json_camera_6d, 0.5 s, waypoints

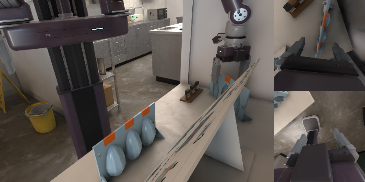R -334 -39 370, 7 90 44, -88 27 -40, 94. L 347 -48 649, 7 90 44, 99 -11 7, 94. Base. Camera 388, -7 -90 -44
{"right": {"position": [-0.334, -0.039, 0.370], "rotation": [0.471, 0.358, -0.806, -0.879, 0.266, -0.395], "gripper": 0.094}, "left": {"position": [0.347, -0.048, 0.649], "rotation": [-0.113, -0.426, 0.898, 0.991, -0.113, 0.071], "gripper": 0.094}, "base": [0.000, 0.000, 0.000]}

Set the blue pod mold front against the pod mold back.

{"right": {"position": [-0.334, -0.039, 0.370], "rotation": [0.471, 0.357, -0.807, -0.879, 0.267, -0.395], "gripper": 0.094}, "left": {"position": [0.346, -0.050, 0.649], "rotation": [-0.114, -0.426, 0.897, 0.991, -0.114, 0.071], "gripper": 0.094}, "base": [0.000, 0.000, 0.000]}
